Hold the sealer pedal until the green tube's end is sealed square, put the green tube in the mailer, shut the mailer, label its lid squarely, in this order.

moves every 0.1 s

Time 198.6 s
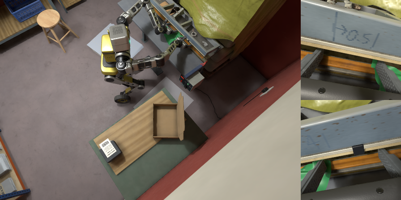C571 R591861527568551553562499421100e518808442 L560861571573541554560500420101e488805596

R507514491
R508514490
R508514490
R508514489
hold
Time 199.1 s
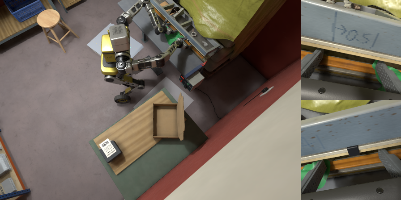C571 R592861526568551553562500422101e518808441 L560861571573541554560500420101e488805596

R507514491
hold
hold
hold
hold
hold
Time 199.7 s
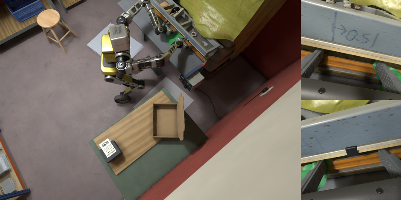C571 R592861526568551553562500422101e518808441 L560861571573541554560500420101e488805596

hold
hold
hold
R500509495496502501500 L499509503501499504500
R495503496497502502500 L499507501
R489495489 L497504499500499504500
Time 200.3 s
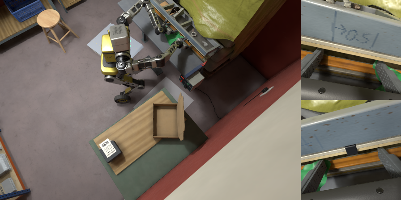C571 R592861525567552552561501421100e518807440 L560861571573542554560499420101e488805596

R483485481497501501500 L494501496500499503500
R482477475494501505500 L492498494
R482478473490501509500 L491495492
R482477472488501512500 L491492493
R482478471487502514503 L491493492500500501503
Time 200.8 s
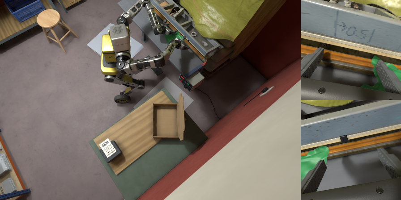C571 R582851512562566544559498420100e515789430 L556859568572543555561501420100e488804596

R484480475489504514500 L492494492499500502500
R487484480493506513494 L493496492499500503497
R492492485498510512500 L495496492498500503500
R497498490502513511494 L497495492497500504495
R500502493503515511500 L498495493497500505500
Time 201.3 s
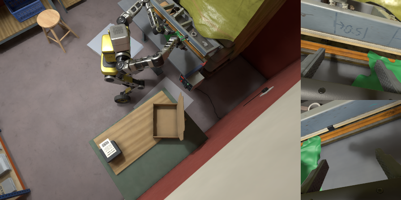C571 R577844502550582529547503412091e512782427 L553856564569549553561501420095e488802596

R500502493503515510495 L499495493497500505500
R500502492504515510500 L499496493496500505500
R500503492504515510496 L498495493496500504497
R500503492504515510500 L498495494497499504507
R500503493503515510496 L498496494497499505500
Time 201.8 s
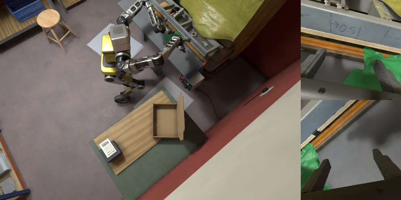C571 R577846498541588523519516403082e513784428 L552853560564558550561501421092e488799595

R501503493503515510500 L497496493497500505500
R501503493504515510496 L497495493497500505497
R500502493504515510500 L497495493497500505500e500492498
R500502493503515510496 L498495493496500504500
R500502494503515510500 L498496494496500504500
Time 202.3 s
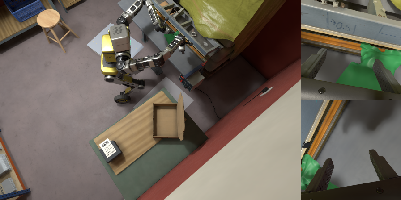C571 R577847495529594519488523403070e514787430 L550851556559566547561502421089e489796594

R500503494504515510496 L498496494497499505497
R500503494504515510500 L498496493497499505500
R500502493504515510496 L498495492497500505500
R500502493503515510500 L497495493497500505500
R500502493503515510496 L498494493497500505496
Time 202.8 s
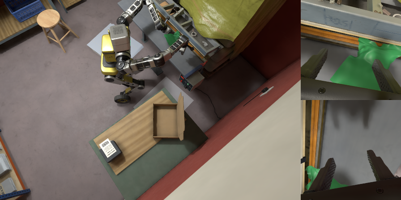C571 R577848491516597519457524413062e515790432 L549848553552574543561503421086e489794593

R499502494504515510500 L498495493496500504500
R499502493504515509496 L498495493496500504500
R500502493503515509500 L498494493497500505500
R500501494503515510500 L498494493497500505500
R500501495503513509500 L498496494497500504500
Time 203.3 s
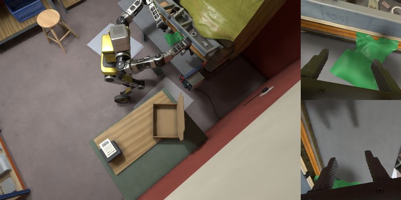C571 R577849488504597522431519431054e516793432 L548845549546580538561503421082e490793591

R500501495503511507496 L498498496498499503497
R500501497502508505500 L498498497498499503500
R501500498501505504500 L499498497
R500500500501502502500
hold
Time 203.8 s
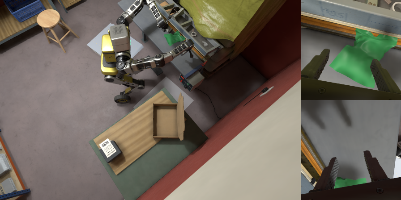C571 R577849486499597526421515441050e517795433 L547844547542583536561504421079e490792591

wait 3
L499500500
hold
L499500500
hold
hold
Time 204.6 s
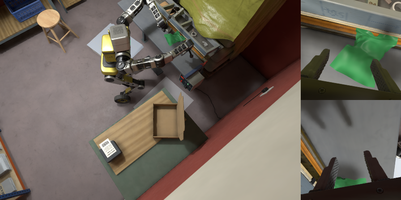C571 R577849486499597526421515441050e517795433 L547844547542583536561504421079e490792591

L502505498498502502500
L504511495496505505500
L506517493494508508500
L506521491493509510500
L507524491492510511500
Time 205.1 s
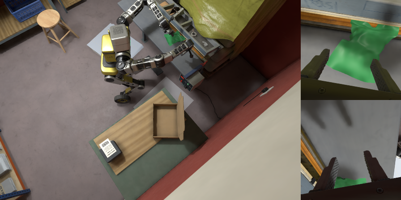C571 R577849486499597526421515441050e517795433 L549849545537589527554503416079e491796591

L508525491492510511500
L508526492492510510500e505510498
L506526493493509509500
L503522496496505505500
L501518498
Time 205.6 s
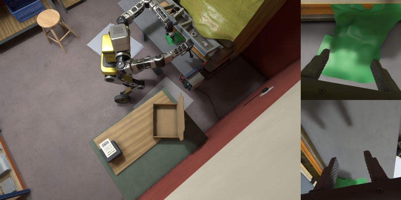C571 R577849486499597526421515441050e517795433 L552864540522597510538500408079e494802590

L501510500
L500503500500500500500
hold
hold
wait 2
L500502501
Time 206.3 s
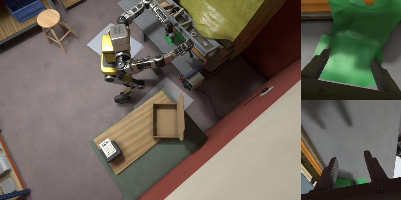C571 R577849486499597526421515441050e517795433 L552866540522597509538500408079e494803590

L500504501
L500507500
L500507500
L500509500
hold
hold
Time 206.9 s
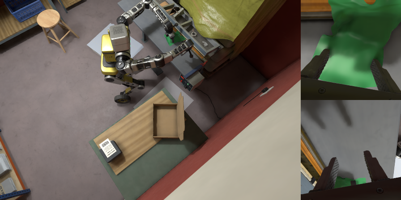C571 R577849486499597526421515441050e517795433 L552867540523597510538500408079e494803590

R501501500
hold
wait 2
L498508498498502504500
L496508496497504507500
L494508494497506508500
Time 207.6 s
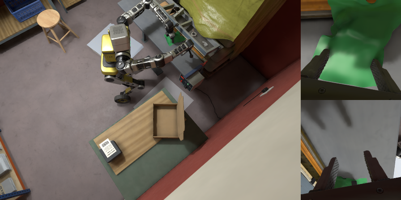C571 R577849486499597526421515441050e517795433 L552867539518598507535500406080e495804590

L493508493498509507500
L494507494498512507500
L493507494498514508500
L493507494498515508500
L494507494499516507500
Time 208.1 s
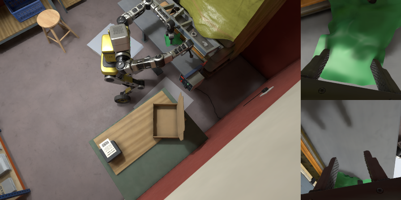C571 R577849486499597526421515441050e517795433 L549868537508600501515500401080e496805588

L494507494499517507500
L494507495499518507500
L496507496500519505500
L498507498500519502500
L498507499500519501500
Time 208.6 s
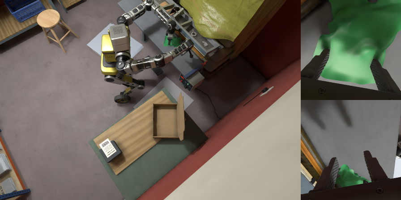C571 R577849486499597526421515441050e517795433 L548868535500600500480500402079e498805586

L498507500500520501500
L499507500500520501500
L499507501499520501500
L499508501500520501500
L499508500500520501500
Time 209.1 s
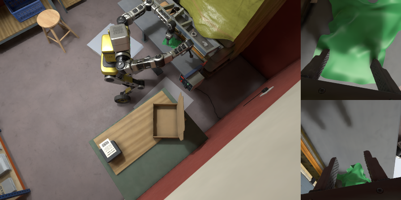C571 R577849486499597526421515441050e517795433 L548868535500600500447500415079e498806586

L499507500500519501500
L498507501499519501500
L498508501500520501500
L499508500500519501500
L499508500500512501500
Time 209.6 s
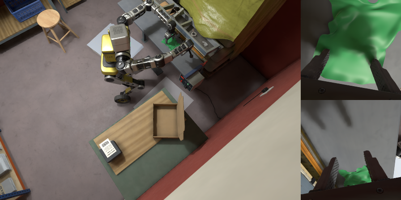C571 R577849486499597526421515441050e517795433 L548868535500600500424500435079e498807586

hold
hold
L498508501500502501500
L499508501500507501500
L499507500500512501500
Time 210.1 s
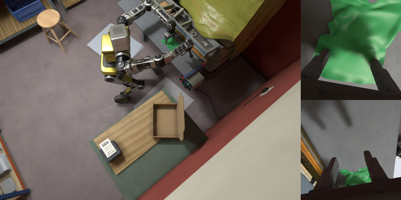C571 R577849486499597526421515441050e517795433 L548868535500600500418500442079e498807586

L500507499500519501500
L500507499500525501500
L500508499500528501500
L499507499500530501500
L499507500500532501500
